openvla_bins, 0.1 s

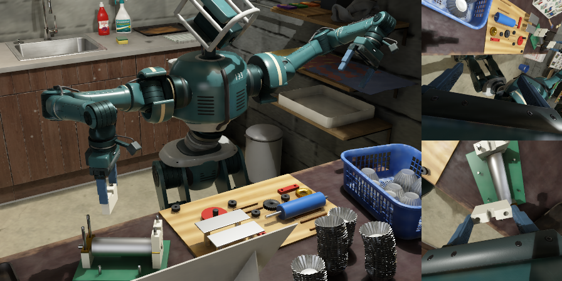R -261 127 1278, 1 91 42, -9 42 -90, 75. L 478 -217 1688, -51 86 1, -72 -42 -55, 110. Base. Camera 851, 0 -91 -42

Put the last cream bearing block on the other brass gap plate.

116 132 121 128 124 127 151 128 128 128 128 128 128 255 128 128 128
